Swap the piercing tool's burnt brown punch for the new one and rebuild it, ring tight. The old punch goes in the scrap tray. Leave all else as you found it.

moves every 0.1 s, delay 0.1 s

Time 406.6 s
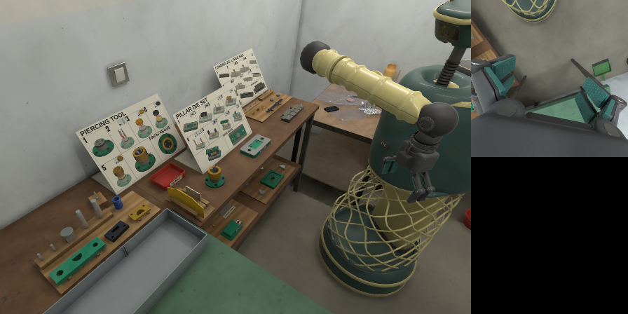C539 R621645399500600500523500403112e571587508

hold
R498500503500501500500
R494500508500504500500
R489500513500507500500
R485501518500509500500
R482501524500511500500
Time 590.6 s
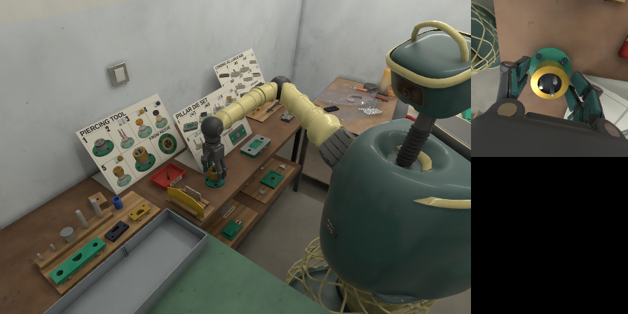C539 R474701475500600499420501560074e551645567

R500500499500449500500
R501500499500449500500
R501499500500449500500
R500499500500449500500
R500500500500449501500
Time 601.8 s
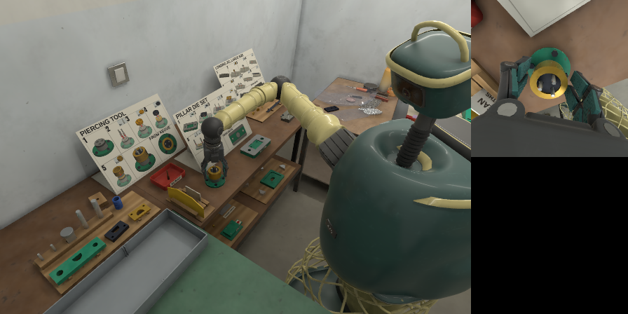C539 R474702475500600500594500535074e551644567

R500499500500450500500
R501499500500451500500
R501500500500451500500
R500500499500451500500
R500499499500451500500
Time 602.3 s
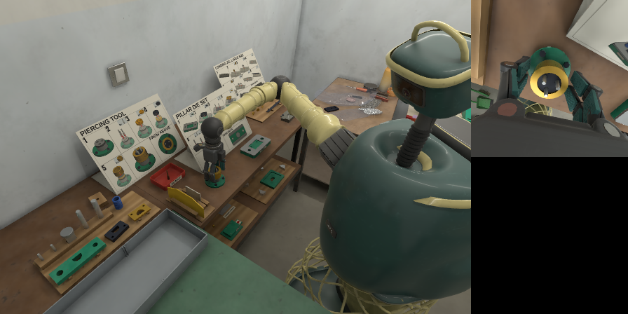C539 R474702475501600500528500596074e551644567

R500499499499451500500
R500499500499451500500
R500500500500451500500
R500500499500450501500
R501500499500450501500
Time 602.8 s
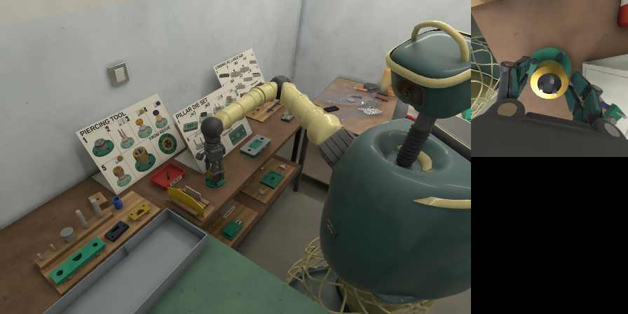C539 R474702475501600500448500586074e551644567

R501499500500452500500
R500499500500454500500
R500500499500459500500
R501500499500468500500
R500499500500478500500
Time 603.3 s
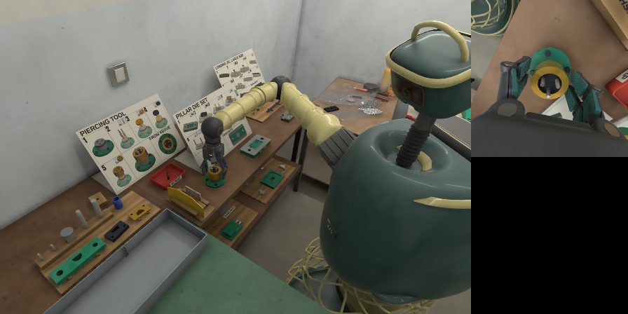C539 R474702475500600500400500509074e551645567

R500499500500489500500
hold
hold
R500500499500500500460
R500500499500500500460
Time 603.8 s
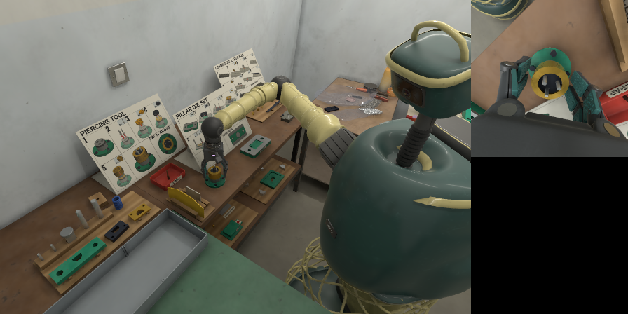C539 R474702475500600500400500495074e551645567

R500500500500500500460
R501500500500500500460
R501500500500500500490
R501500500501500500490
R501500500501500500490
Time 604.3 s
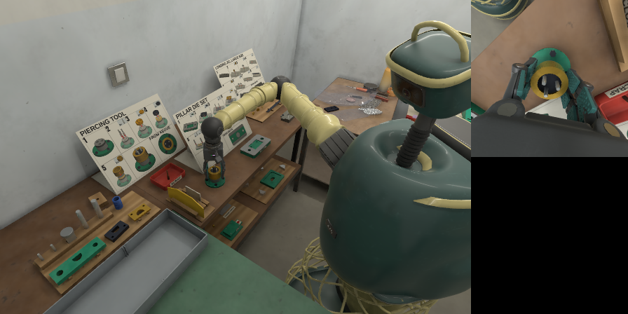C539 R474702475500600500400500494054e551644567

hold
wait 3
R501500500500504500500
R501500500500508500500
R501500500500509500500
R501500500500510500500
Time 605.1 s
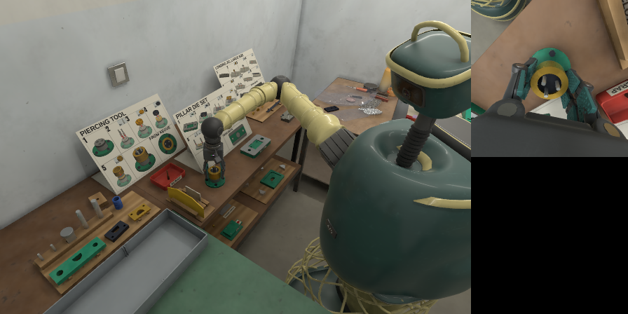C539 R474702475500600500400500501054e551644567

R501500500500513500500
R501500500500517500500
R501500500500519500500
R501500500500519500500
R501500500500519500500
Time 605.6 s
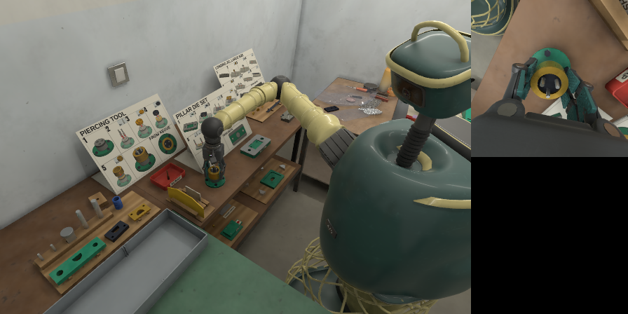C539 R474702475500600500404500529054e551644567

R501500500500520500500
R501500500500520500500
R501500500500519500500
R501500500500519500500
R501500500500519500500
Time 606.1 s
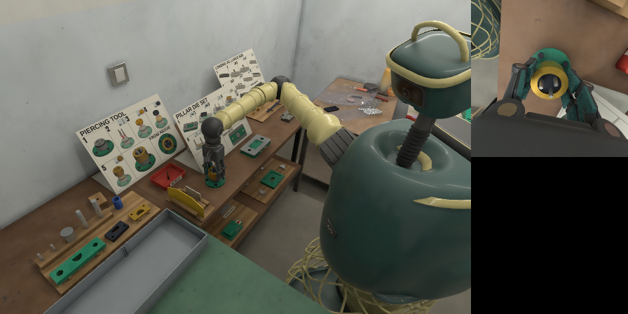C539 R474702475500600500418500557054e551644567

R501500500500519500500
R501500500500519499500
R501500500500515499500
R501500500500511500500
hold
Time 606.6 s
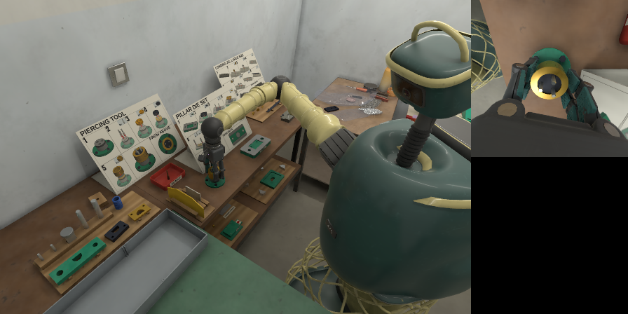C539 R474702475500600500442500582054e551645567

hold
R501500500500501499500
hold
hold
R501500500500507500500
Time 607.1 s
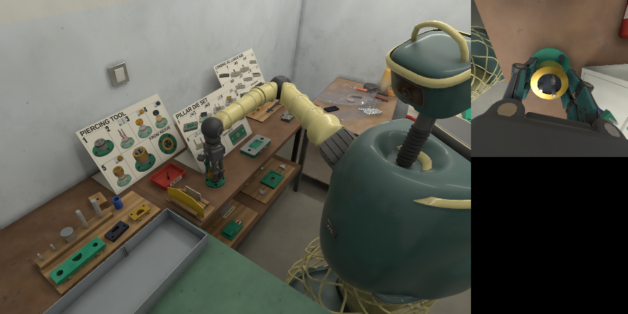C539 R474702475500600500445500584054e551644567

R501500500500513500500
R501500500500515499500
R501500499500516499500
R501500499500516499500
R501500499500515500500
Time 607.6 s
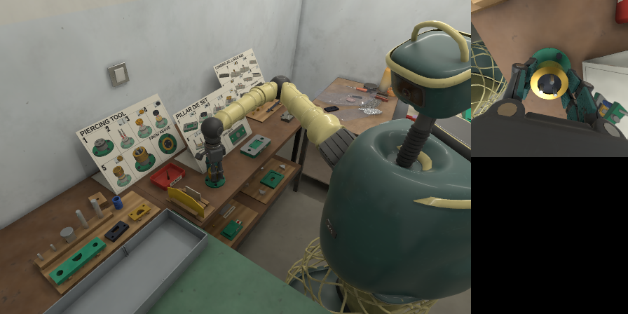C539 R474702475500600500467500594054e551644567

R501500499500509500500
hold
hold
R501500499500507500500
R501500499500514500500
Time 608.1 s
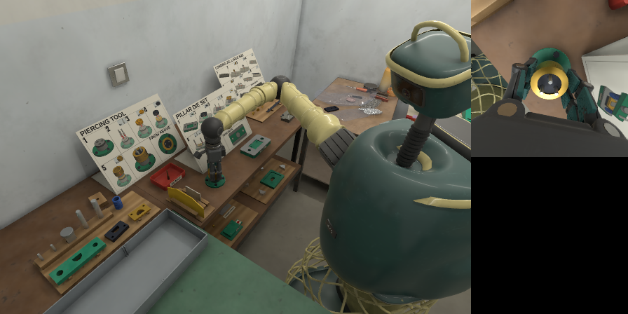C539 R474702475500600500477500597054e551644567

R501500499500516500500
R501500499500516500500
R501500499500516500500
R501500499500515500500
R501500499500510500500
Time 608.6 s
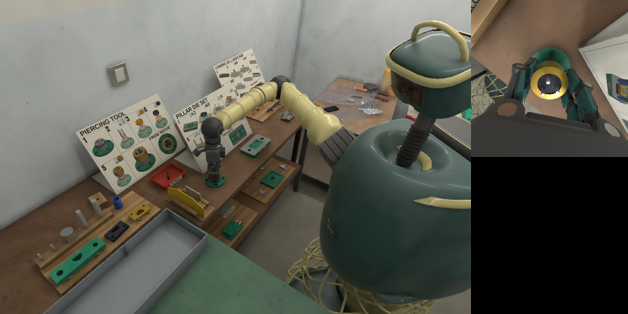C539 R474702475500600500503500600054e551644567

hold
hold
R501499499500508500500
R501499499500514500500
R501499499500516500500
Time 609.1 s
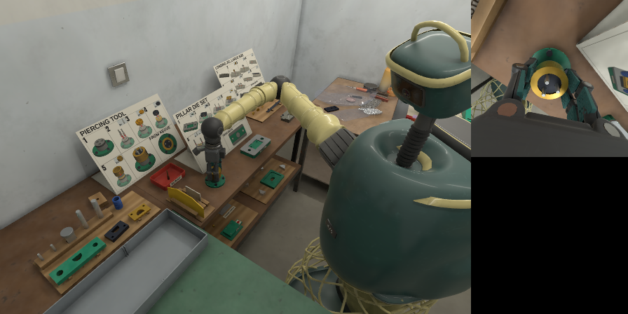C539 R474702475500600500515500599054e551644567

R501499499500517500500
R501499499500517500500
R502499499500516500500
R501499499500512500500
hold
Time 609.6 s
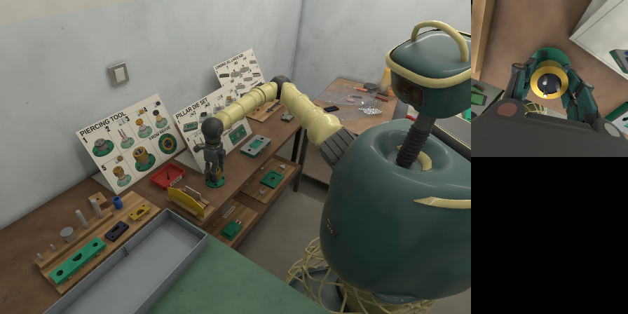C539 R474702475500600500539500592055e551645567

hold
R501499499500508500500
R501499499500511500500
R501500499500513500500
R501500499500514500500
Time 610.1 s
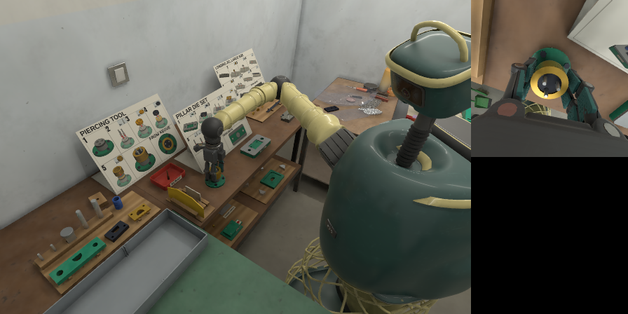C539 R474702475500600500545500589055e551644567

R499500500500511500500
R499500501500510500500
hold
R500500501500504500500
hold
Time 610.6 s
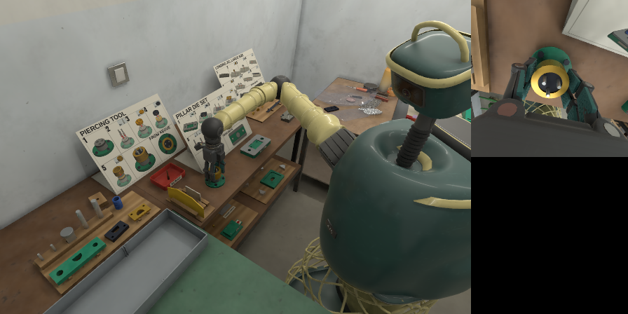C539 R474702475500600500558500582055e551644567

hold
R500500500500506500500
R500500500500508500500
R500500500500507500500
hold
